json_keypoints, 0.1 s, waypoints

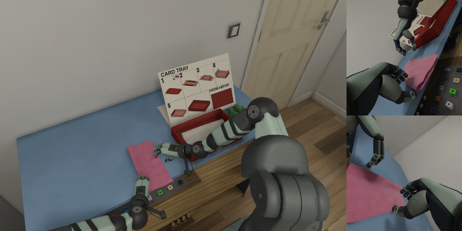R 544 -35 67, 34 24 -91, 63 65 41, 34, tips 12 16 104, 18 62 105, 3 62 105, -10 63 102. L 460 76 36, 39 -19 -90, -81 39 -43, 38, tips 12 -14 104, 18 -65 105, 3 -65 105, -11 -65 102. Base. Camera 8 190 911, 63 -33 -71, -46 -89 0
{"right": {"points": [503.6, -64.0, 176.0, 527.4, -52.5, 55.9, 561.3, -17.5, 77.9], "thumb": [12.4, 16.3, 104.3], "index": [17.7, 62.3, 105.5], "middle": [3.4, 62.5, 105.1], "ring": [-10.5, 62.8, 102.1]}, "left": {"points": [413.2, 98.6, 144.5, 436.5, 87.3, 23.8, 483.6, 64.8, 48.9], "thumb": [12.4, -14.1, 104.4], "index": [17.6, -64.6, 105.2], "middle": [3.0, -64.7, 105.4], "ring": [-10.7, -65.0, 101.9]}, "base": [0.0, 0.0, 0.000]}

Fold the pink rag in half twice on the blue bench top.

{"right": {"points": [449.5, -71.2, 154.3, 474.0, -57.6, 34.2, 516.0, -28.6, 59.6], "thumb": [12.3, 14.0, 104.4], "index": [17.8, 64.4, 105.1], "middle": [3.4, 64.6, 105.4], "ring": [-10.5, 65.1, 102.1]}, "left": {"points": [408.6, 101.7, 135.8, 433.5, 89.2, 15.6, 479.6, 66.6, 41.1], "thumb": [12.6, -14.1, 104.4], "index": [17.6, -64.0, 105.2], "middle": [3.0, -63.3, 105.3], "ring": [-10.6, -64.3, 101.9]}, "base": [0.7, -0.2, 0.000]}
